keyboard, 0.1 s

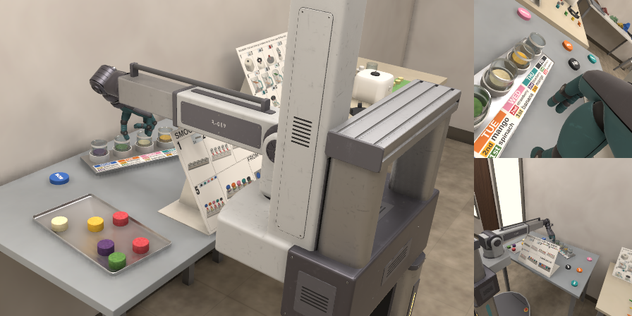R -267 785 1759, 0 100 1, 83 0 56, 58, tips 15 11 122, 24 84 123, 7 84 123, -8 31 78, -18 32 70. Base. Camera 914, 3 44 90, 100 -6 0

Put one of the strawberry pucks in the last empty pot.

> a8 r1 s19 q1
